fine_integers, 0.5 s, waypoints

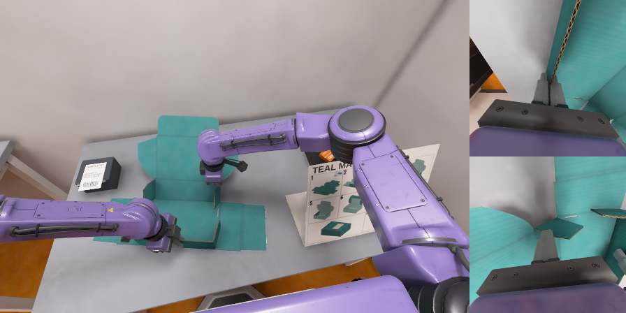R 493 -7 101, 1 0 -100, -99 17 -2, 0. L 326 136 58, -5 -24 -97, 98 -19 0, 7. Base. Head -9 53. Camera 123 -12 739, 60 -9 -80, -16 -99 0
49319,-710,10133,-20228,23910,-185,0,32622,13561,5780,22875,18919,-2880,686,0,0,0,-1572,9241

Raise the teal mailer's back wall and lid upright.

42722,391,9093,-20307,23988,-51,0,32823,13549,5766,22769,19077,-2820,13,-1,-2,1,-1571,9239
